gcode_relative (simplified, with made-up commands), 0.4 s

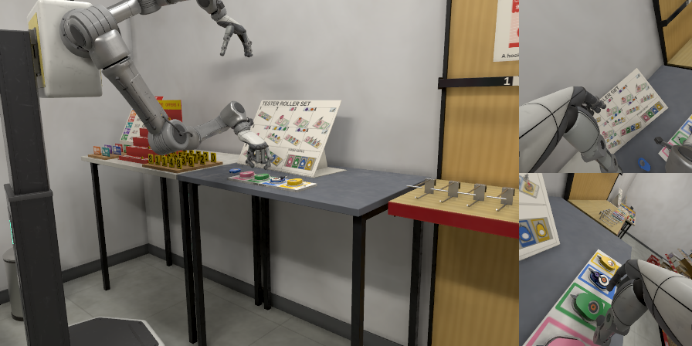R 647 -220 908, 5 3 -100, 21 -98 -2, 32, tips 14 17 124, 17 84 125, 7 47 80, -11 43 71. L 674 -40 1347, 0 0 -100, -100 0 0, 104, tips 9 10 133, 25 -112 135, 7 -113 135, -11 -113 131. Base. Camera -223 -1519 1196, 55 81 -19, 83 -56 -3

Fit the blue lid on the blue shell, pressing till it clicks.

T1 G91 G1 X-7.2 Y22.4 Z4.3 A-0.1 B0.0 C20.2 S32.3
T2 G91 G1 X-0.3 Y0.0 Z0.1
